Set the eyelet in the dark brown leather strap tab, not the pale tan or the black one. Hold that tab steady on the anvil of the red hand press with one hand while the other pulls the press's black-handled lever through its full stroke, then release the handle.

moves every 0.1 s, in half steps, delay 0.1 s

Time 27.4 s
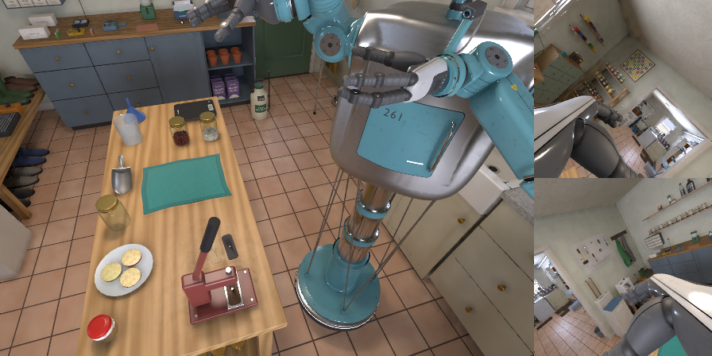C547 R477545392422534448445500583096t515488623i521606624m504606625e507509458 L539547354405495532532499595096t515512623i521394624m504394625e630587315

hold
R500504500 L500504500
R500516500e513506500 L500516500e500516500
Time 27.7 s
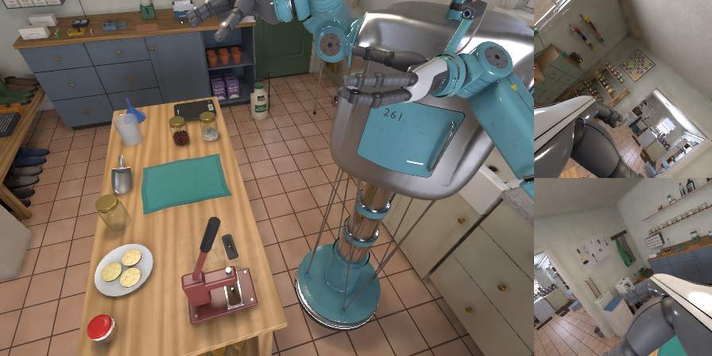C547 R477545392422534448445500583096t515488623i521606624m504606625e507509458 L539547354405495532532499595096t515512623i521394624m504394625e630587315

R500530500e520518503 L500530500e498530499
R500544500e519530501 L500544500e498544499
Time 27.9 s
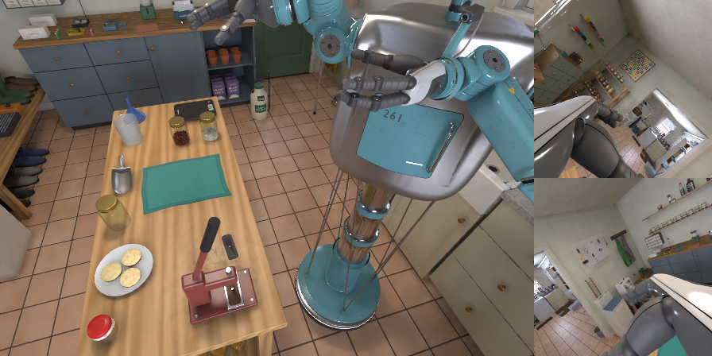C547 R477548393422534448445500583096t515488623i521606624m504606625e507510458 L539549354405495532532499595096t515512623i521394624m504394625e630588315

R501554498e512534496 L500552500e500552500
R498554499e508536495 L498554499e500554500
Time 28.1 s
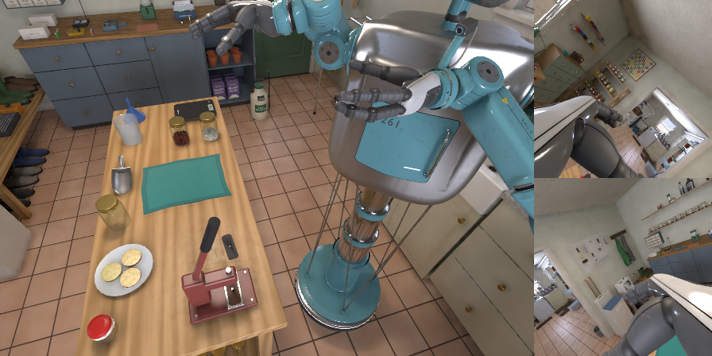C547 R477553392422534448445500583096t515488623i521606624m504606625e509513458 L539554354405495532532499595096t515512623i521394624m504394625e630593315

R500546500e507538498 L499548497e500548500
R500540500e506538500 L500542500e499542497
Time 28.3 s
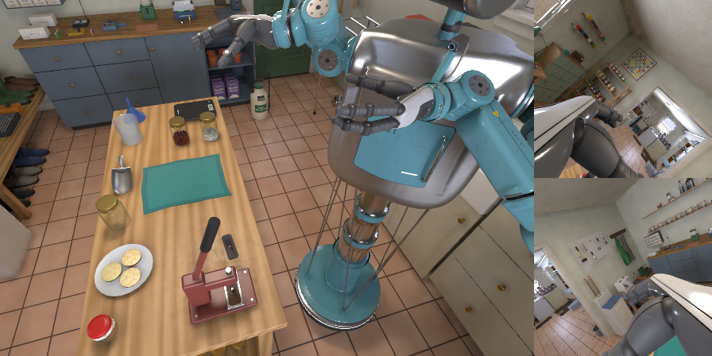C547 R477558392422534448445500583096t515488623i521606624m504606625e510516458 L539560354405495532532499595096t515512623i521394624m504394625e630598315

R500540500e506538500 L500540500e497540497
R500540500e506538502 L500540500e496540499
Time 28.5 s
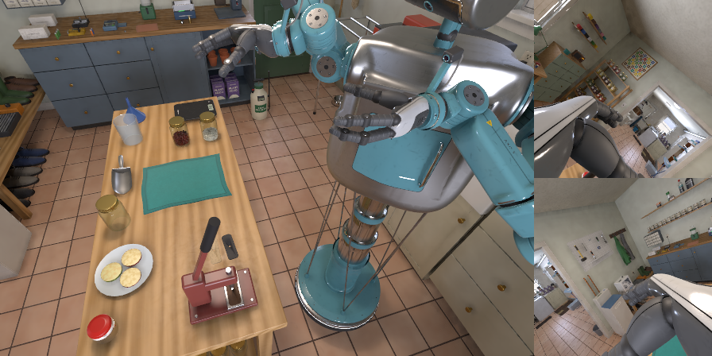C547 R477562392422534448445500583096t515488623i521606624m504606625e511520458 L539564354405495532532499595096t515512623i521394624m504394625e630603315

R500540500e506538500 L500540500e496542499
R500540500e506538500 L500538500e494540498
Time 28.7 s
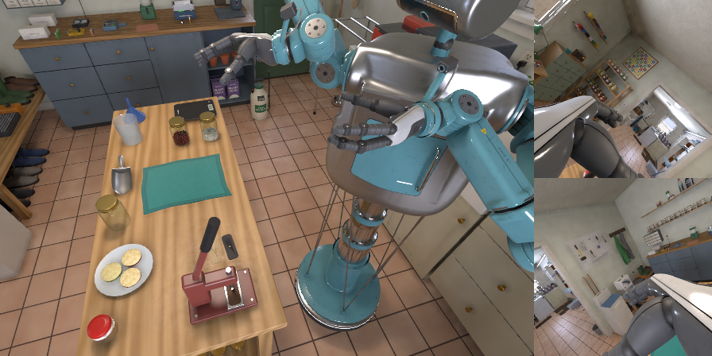C547 R477567392422534448445500583096t515488623i521606624m504606625e512524458 L539568354405495532532499595096t515512623i521394624m504394625e630607314

R500540500e506540502 L500538500e495540496
R500536500e507542505 L500536500e493538495
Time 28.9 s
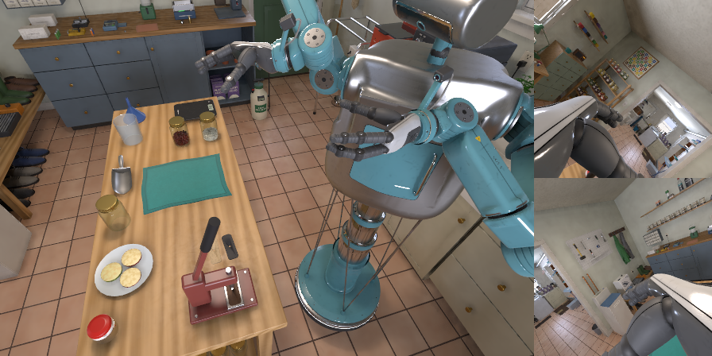C547 R477571392422534448445500583096t515488623i521606624m504606625e512528458 L539572354405495531532499595096t515512623i521394624m504394625e629612314

R500526500e510536508 L502526501e491528495
Re508518507
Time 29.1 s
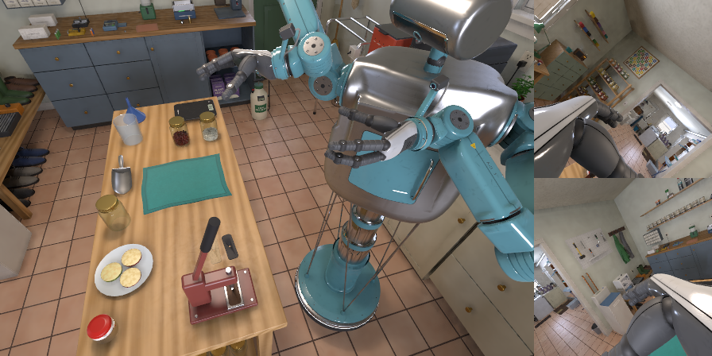C547 R477575392422534448445500583096t515488623i521606624m504606625e513533458 L539576354405495532532499595096t515512623i521394624m504394625e629616314

hold
R501500503 L499500502
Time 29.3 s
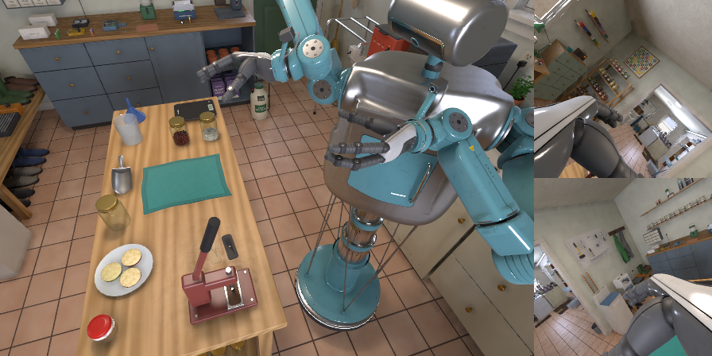C547 R477575392422534448445500583096t515488623i521606624m504606625e514535459 L539577354405495532532499595096t515512623i521394624m504394625e628617313

hold
hold
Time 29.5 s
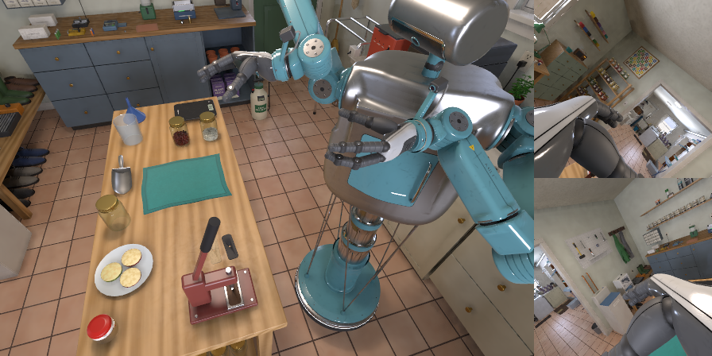C547 R477575393422534448445500583096t515488623i521606624m504606625e514535459 L539576354405495532532499595096t515512623i521394624m504394625e628617313

hold
Rt505503501i500503499
Rt534524501i501513494m500508499
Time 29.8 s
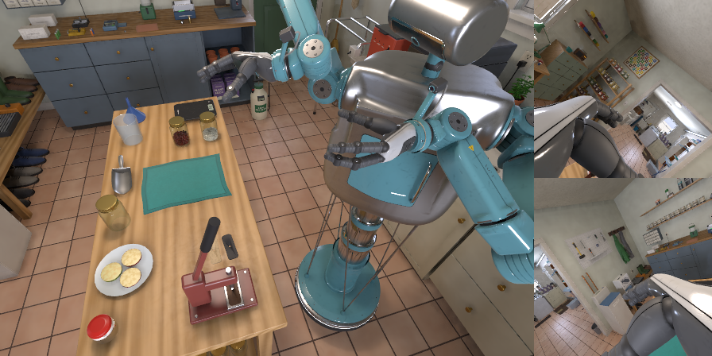C547 R477575393422534448445500583096t515488623i521606624m504606625e514535459 L539577354405495532532499595096t515512623i521394624m504394625e628617314

Rt557554489i503522488m500522494
Rt555581469i505532477m500536485
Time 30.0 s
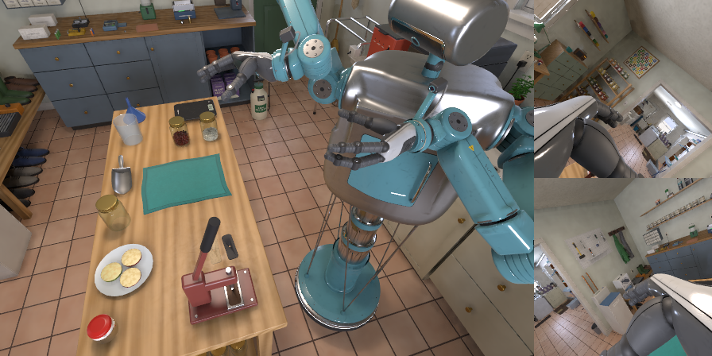C547 R477575393422534448445500583096t523492625i521609623m504608625e514535459 L539577354405495532532499595096t515512623i521394624m504394625e628617314

Rt518590453i505527479m500533483
Rt487570460i503516486m500523485
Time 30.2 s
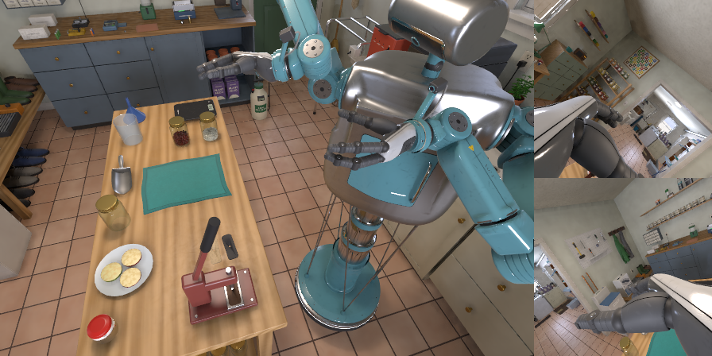C547 R477575393422534448445500583078t571533615i524625614m504627620e514535459 L539577354405495532532499595096t515512623i521394624m504394625e628617314

Ri501506493m500511491
Rt487513493i499498502m500504497
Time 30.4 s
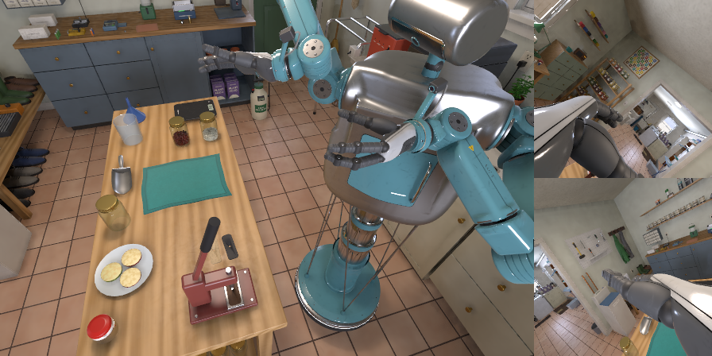C547 R477575393422534448445500583040t573588584i526640601m504646609e514535459 L539577354405495532532499595096t515512623i521394624m504394625e628617314

Rt495495505i493477518m500479514
Rt493480512i490446526m500430518
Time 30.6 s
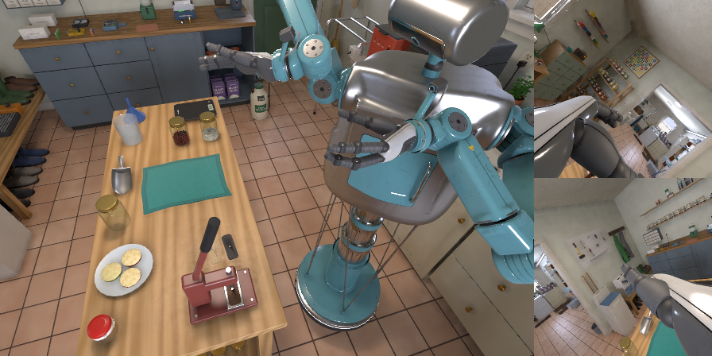C547 R477575393422534448445500583028t560601576i526639602m504650605e514535459 L539577354405495532532499595096t515512623i521394624m504394625e628617314

Rt484466512i493423520m501400485
Rt471456502i497432506m502418456
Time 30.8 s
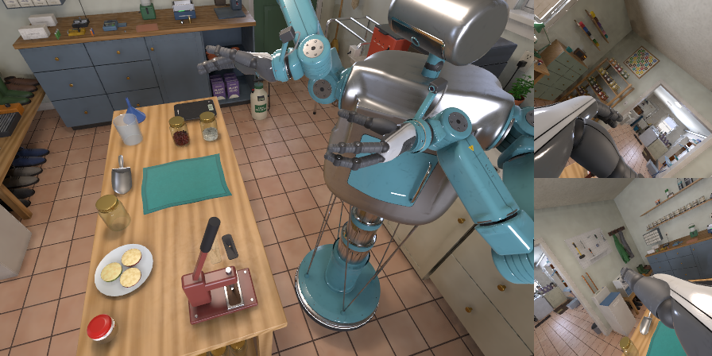C547 R477575393422534448445500583011t557595582i520617619m504626621e514535459 L539577354405495532532499595096t515512623i521394624m504394625e628617314

Rt471461494m502459453
Rt479475493i500488497m501491475
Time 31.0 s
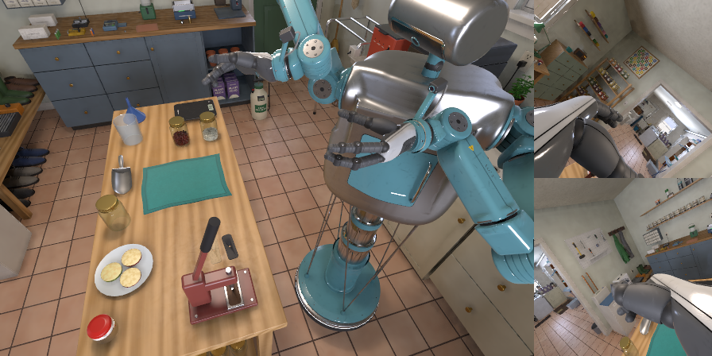C547 R477575393422534448445500583000t544572588i517563628m505553601e514535459 L539577354405495532532499595096t515512623i521394624m504394625e628617314

Ri500497499m501499492
Rt493496496m500500497
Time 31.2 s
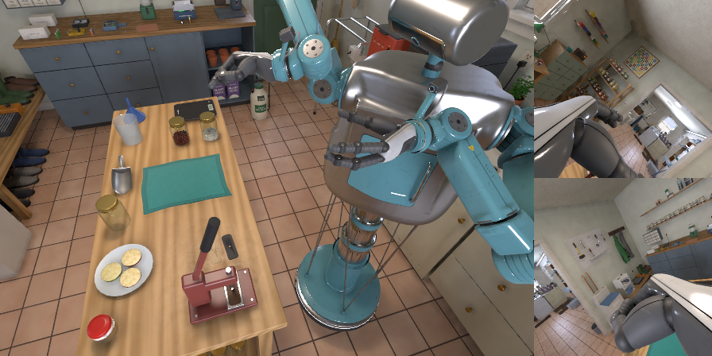C547 R477575393422534448445500583000t529550585i517548624m506544577e514535459 L539577354405495532532499595096t515512623i521394624m504394625e628617314

R500504500497504497500t496498497e491502495 L498502499498500499500t500497501i500502501m500501500
R500510500493510491500t497499498e478510485 L494506498496500499500t500493502i500504501m500503500
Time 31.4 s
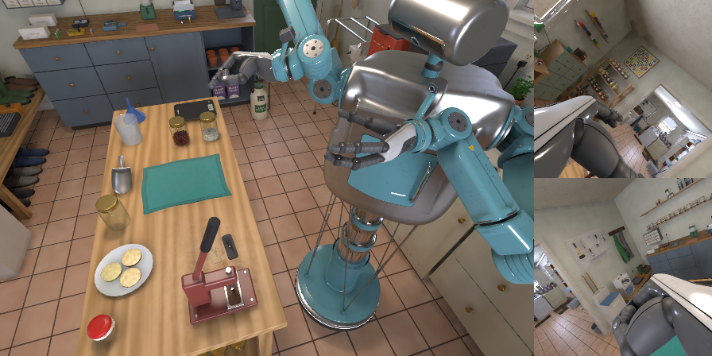C547 R477575393422534448445500583000t524545583i517549625m506544575e514535459 L539577354405495532532499595096t515512623i521394624m504394625e628617314

R500518500487518484500t499499498e473512480 L489510496494502500500t500498501i500502501m500501500
R499524502482524480500e479508475 L486512493492502499500m500501500
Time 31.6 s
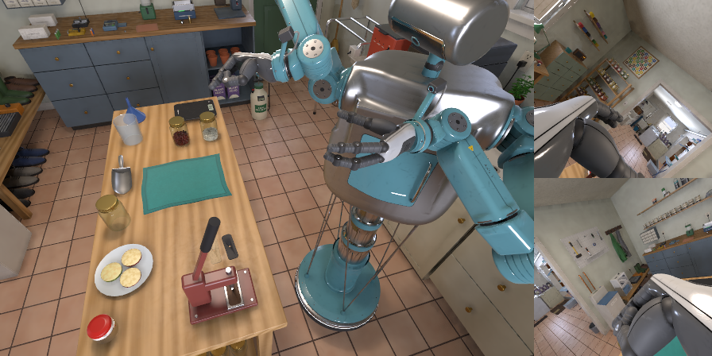C547 R477576393421535449446502584000t522544582i517548625m506544575e512536458 L539577354405495532532500595096t515511623i521395625m504394625e628617313

R499526502480526480500t500500499e487502476 L484512492490502498500m500501500
R501526503479526477500 L485512494490502498500
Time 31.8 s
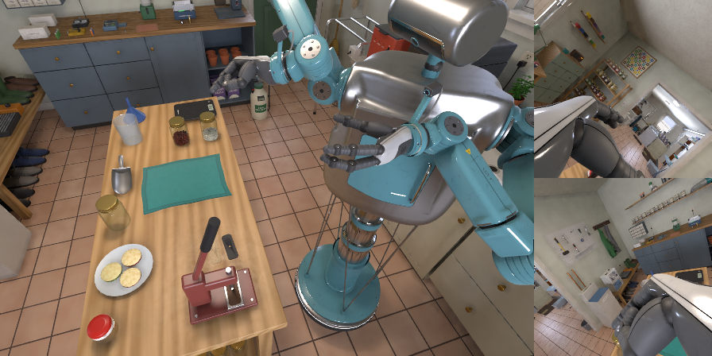C547 R477579393420538454455512589000t521544581i517547624m506544575e510537455 L537578353405497533532503595096t515509624i521397625m504396625e629618313

R501526503479526477500 L485514494490504498500t500498501i500502501
R499528502479528477500 L483514494490504498500t500499500m500502500
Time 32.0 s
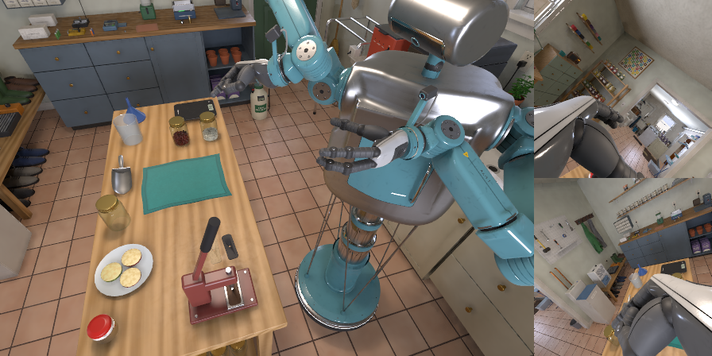C547 R477582393419541459465523591000t521544581i517547624m506544575e509537453 L535580353406499533533507594096t515509624i521397625m504396625e629618313

R498528499479528477500 L484514492490502498500t500497501m500501500
R498528499479526477500 L484514490490502498500t500491502i500504501m500503500
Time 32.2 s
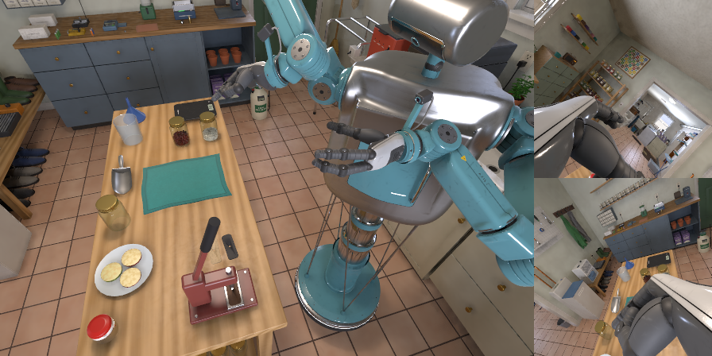C547 R477585394418544463476532592000t521544581i517547624m506544575e507537452 L533581352406500535535510593096t515508624i521398626m504397625e630618313

R500530500478526479500 L484512492490502498500t500498500i500501499m500503500
R500530500478526479500 L484512492491502497500t500493501i500502500m500503500
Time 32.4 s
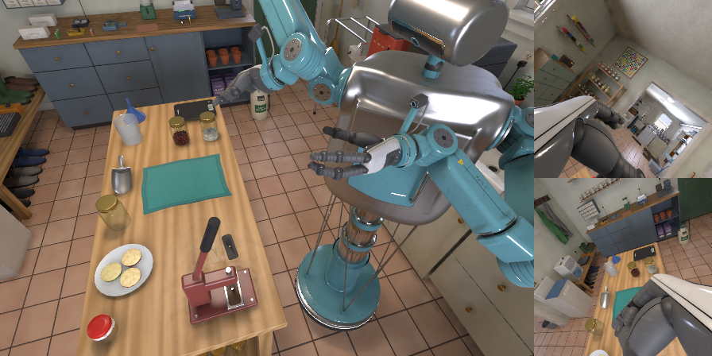C547 R477587394418547467485539591000t521544581i517547624m506544575e506538451 L532582351406502535535512593093t515507624i521400626m504398625e631619313

R501530498478526479500 L484512492491504497500t500504499i500495499m500502500
R499530497478526479500 L485512490490504498500t500502499i500496498
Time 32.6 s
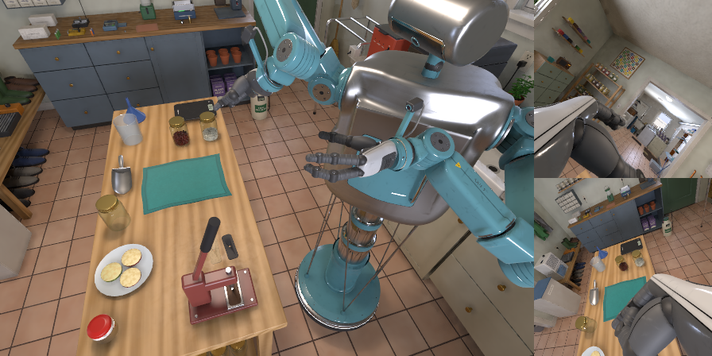C547 R477591394419551472500549587000t521544581i517547624m506544575e504539450 L530584351407504536536516592085t515503625i521405627m504400625e631619313

R499530497478528479500 L484512492488504498500t500502499m500502500
R499530497476528478500 L484514492488502498500e506492496
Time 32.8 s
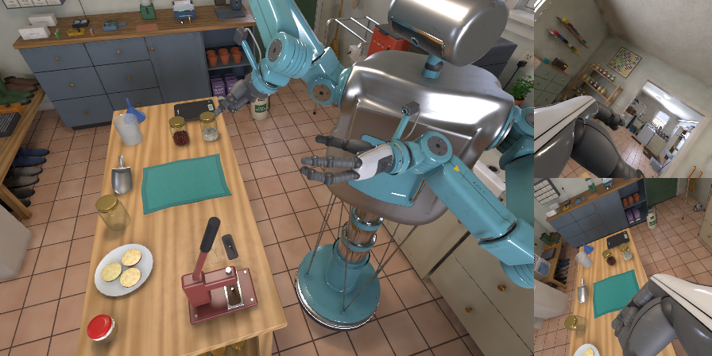C547 R477594394421555475512555583000t521544581i517547624m506544575e502541450 L528585350407506537538519591087t515504625i521403627m504401625e632618312

R500532496475526480500 L485512490488502498500t500498500m500503500
R500532496477526481500 L483512489488502498500m500502500
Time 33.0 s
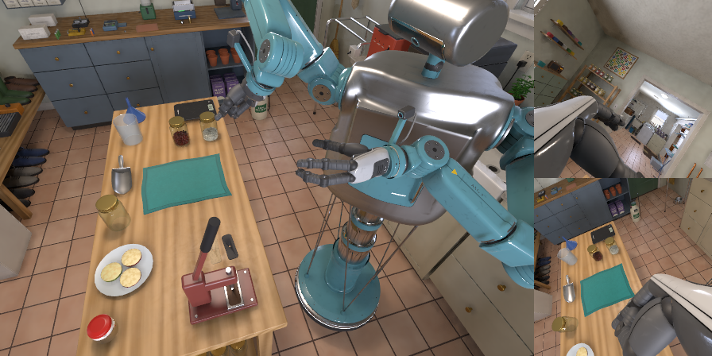C547 R477597394422559478525560576000t521544581i517547624m506544575e500542450 L527587349408509538539523589086t515504625i521405627m504402625e632618312

R500532496477526481500 L483512489488504498500t500497500i500493498m500501500
R500534496477528481500 L483512489490504498500t500486501i500501500m500504500
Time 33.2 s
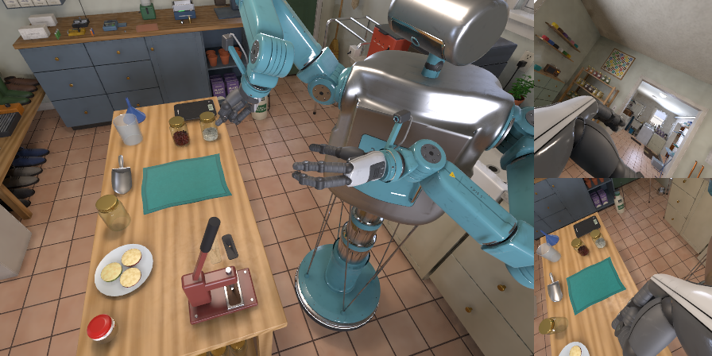C547 R477601393425563480536564568000t521544581i517547624m506544575e498544451 L525588348408511538540526588084t515503625i521405627m504403625e633617312

R500534494477528481500 L484512490488504498500t500498500i500496498m500502500
R500534494477528481500 L485512490488504498500i500502498
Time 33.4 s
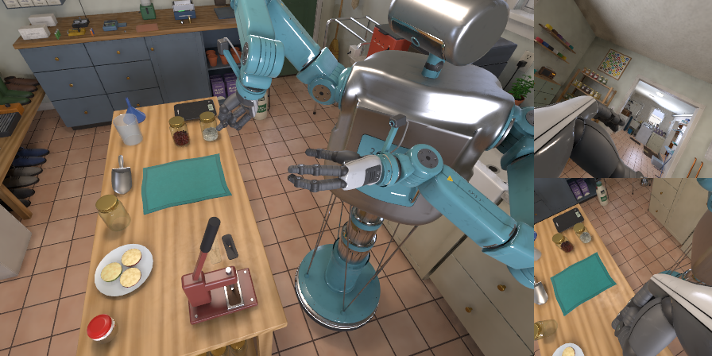C547 R477604393426565482544566560000t521544581i517547624m506544575e496547453 L524589347409513539541529587083t515501625i521403627m504404625e633617312

R500536494475528480500 L483512487488504498500t500496500i500496499m500503500
R501536492475528480500 L483512487488504498500t500502499i501493498m500501500
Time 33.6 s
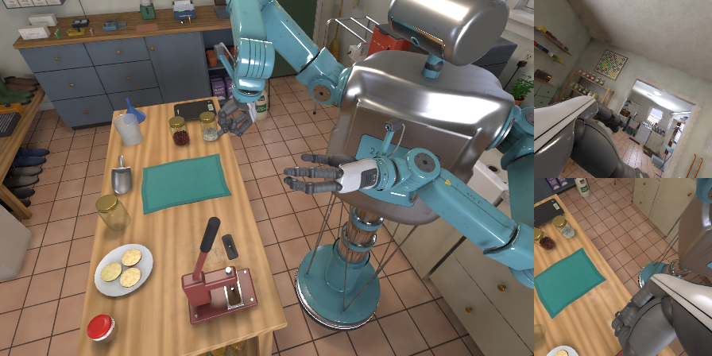C547 R477608392430570484557568547000t521544581i517547624m506544575e494549454 L521591346410516540543533584077t515497625i521405627m504406625e633616311

R499536491477528483500 L483512489488504498500t500500499i501498499m500502500
R499538491477528483500e475542521 L483512489486504497500
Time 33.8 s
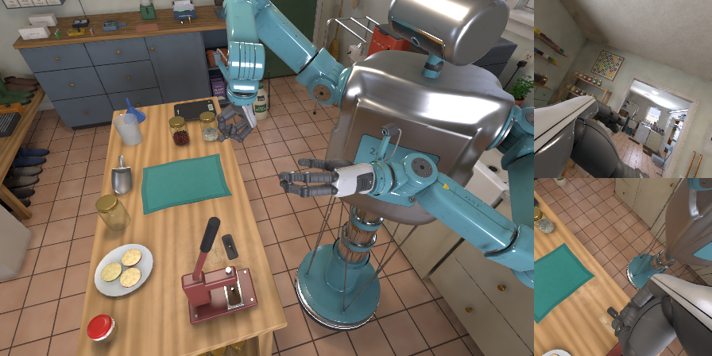C547 R478612392433573485566567534000t521544581i517547624m506544575e492553456 L520592344410518540544536582075t515495625i521402626m504407625e633616311

R500538489477528483500e475546523 L483512487486504497500i500509499m500502500
R500540489477528481500 L481512487487504495500t500492501i500502501m500504500
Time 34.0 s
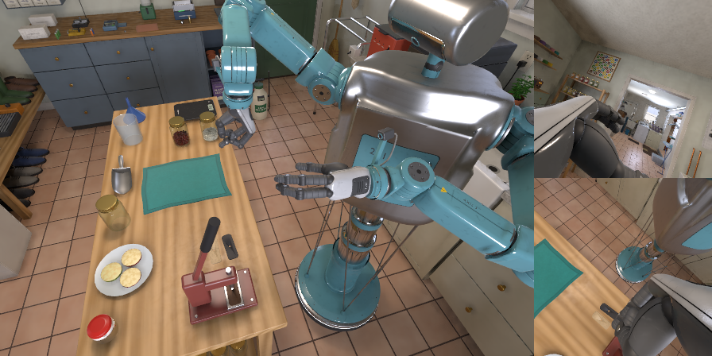C547 R478616391436576486573565522000t521544581i517547624m506544575e489557458 L518594343411521541546540580077t515498624i521403626m504408625e633615311

R500540487479528482500 L481512487487504495500t500498500i500500499m500502500
R500540487478530483500 L483512487486504497500i500503500
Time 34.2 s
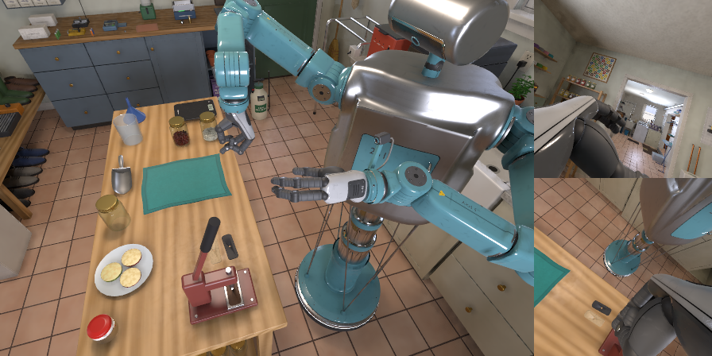C547 R478621389440579486578561509000t521544581i517547624m506544575e487562460 L516595342412524541547543577074t515497624i521407626m504409625e633613311

R501542485478530483500 L483512487486504497500t500501500i500501499m500501500
R501542485477530483500 L481512487486504497500i500504500
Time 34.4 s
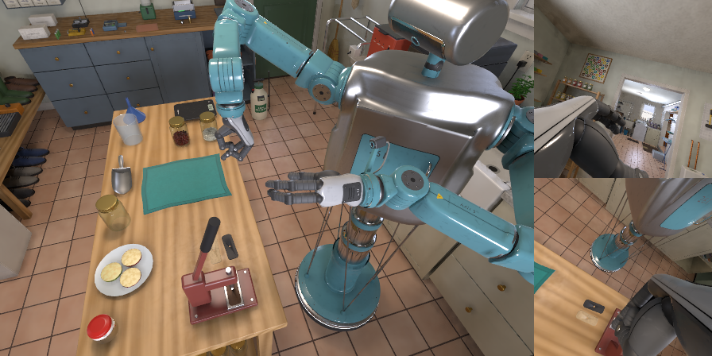C547 R478625388443581486582557496000t521544581i517547624m506544575e485566462 L514596341413527541549546574071t515495624i521407626m504410625e632612311

R500544483477530483500 L480512486486504497500t500497500i500501500
R500546483478530483500 L480512486484504496500t500491500i500505500m500502500e492478499
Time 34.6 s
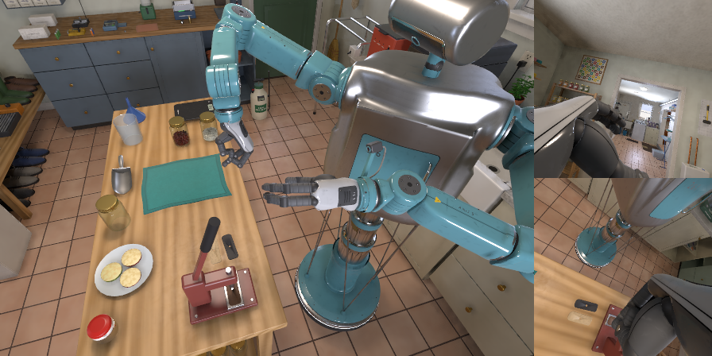C547 R478629387447583485584551482000t521544581i517547624m506544575e484571465 L512598339414531541551549571070t515495624i521408625m504411625e632611311

R501548481479530482500 L481512487485504494500t500498500m500502500
R501546479479530482500 L481512487485506494500t500495500i500504500m500503500
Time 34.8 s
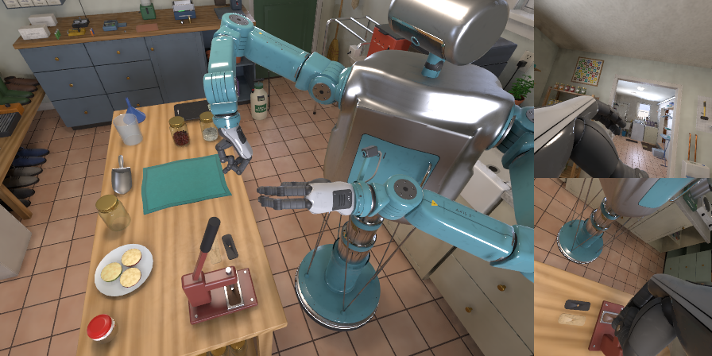C547 R478634385450585484584544469000t521544581i517547624m506544575e482577467 L510599338415534540552552567067t515492624i521410625m504411625e631609311

R499548478479530482500 L480514486484506496500t500491500i500507500m500506500
R500550477481530482500e497550514 L480514486482506496500t500502500i500502500m500502500
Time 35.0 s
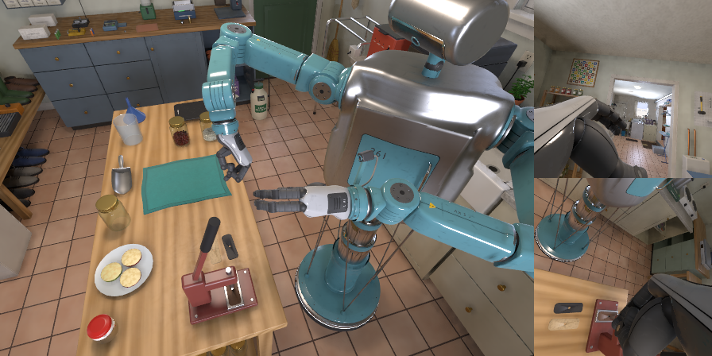C547 R478639383454587483583535457000t521544581i517547624m506544575e481584469 L508601336416538540555555563062t515490624i521413625m504413625e630607311

R501554475481530482500 L480514486482504496500t500503500i500501500m500501500
R501554475481530482500 L480512484483504494500i500499500
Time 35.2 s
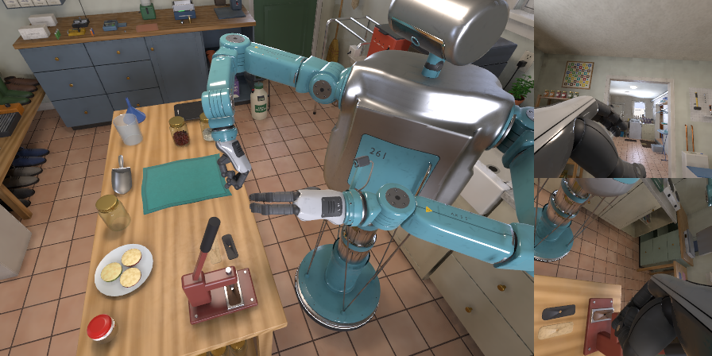C547 R478645380458589482580526445000t521544581i517547624m506544575e481591470 L506602335418541539557558558054t515485625i521417625m504416625e629605311

R500556472482530480500 L478514485481506493500t500501500i500501500m500501500
R498558470482530479500 L477514487481506495500
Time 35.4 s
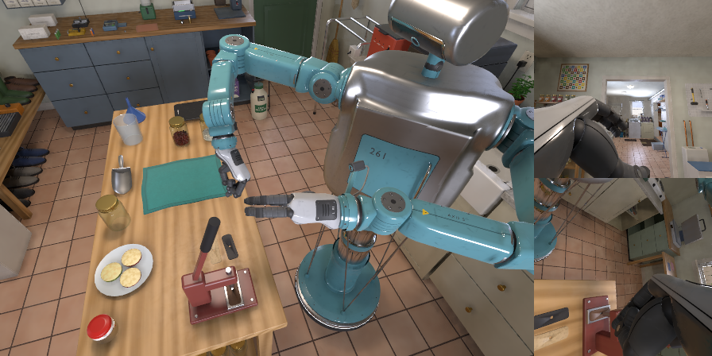C547 R479651377462590480574517436000t521544581i517547624m506544575e481592470 L504604333419545538559560554059t515490625i521416625m504416625e627603311

R499562468480530478500 L474518488479506494500
R500564466480530478500 L473518488479506492500
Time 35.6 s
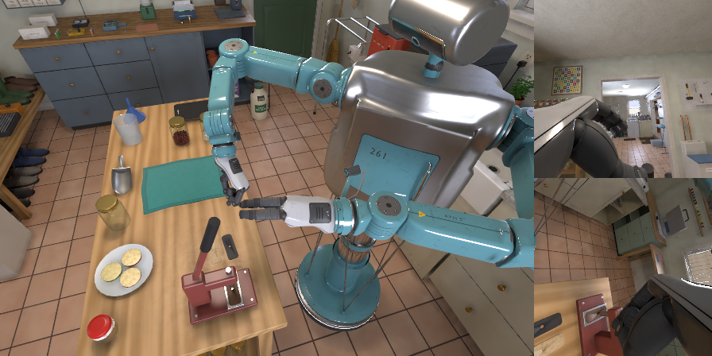C547 R479657374467592479568507427000t521544581i517547624m506544575e481596470 L502606332421549536561563548059t515490625i521416625m504416625e625601312

R501566464483528477500 L473518486477506492500
R499570461484526475500 L473518488477506492500
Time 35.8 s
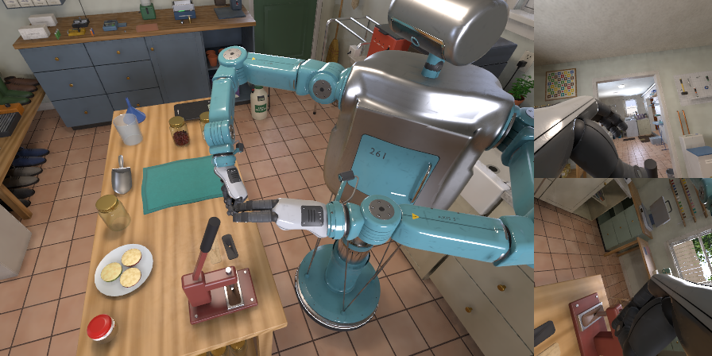C547 R479663371472593475560497420000t521544581i517547624m506544575e480602470 L499608331423554534564565542058t515490625i521417625m504417625e622598313

R499566461483524477500 L474518490477506492500
R499558468486520480500 L477516494481504493500
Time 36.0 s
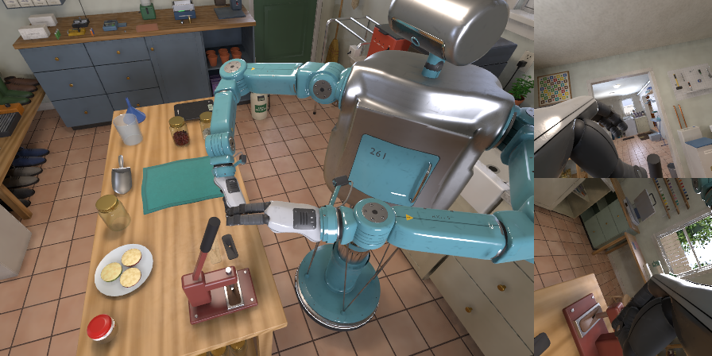C547 R479670367478594473551487415000t521544581i517547624m506544575e481612468 L496610329426559531567566535058t515490625i521417625m504417625e619596315

R500540477490512488500 L484512496486504497500
hold
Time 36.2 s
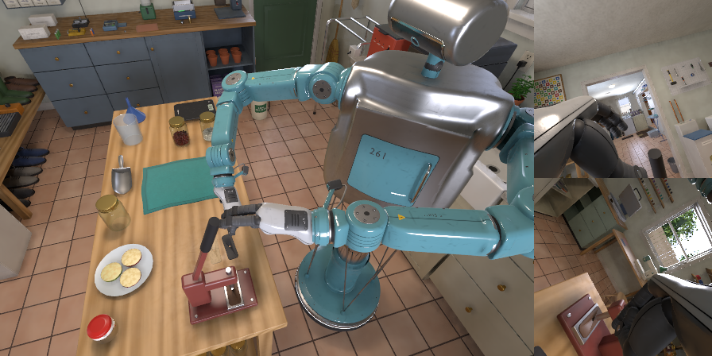C547 R479677363483594469543479412000t521544581i517547624m506544575e483621467 L494612328428563528569566529058t515490625i521417625m504417625e617593317

R499504497498502499500 L498502499498500499500
hold
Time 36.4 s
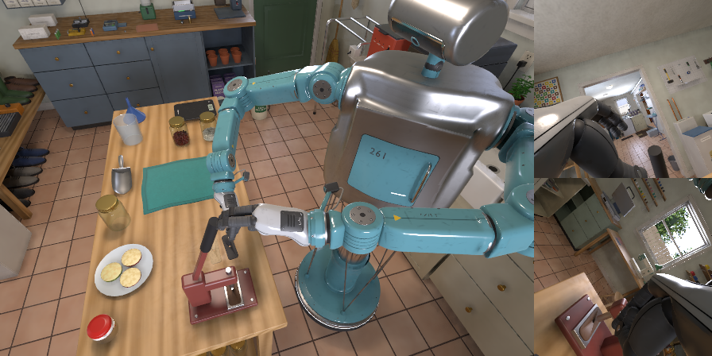C547 R479679361484593467541476412000t521544581i517547624m506544575e484624466 L493613328428564527570567526058t515490625i521417625m504417625e615594317

hold
R498522489496502494500 L487512500491502497500
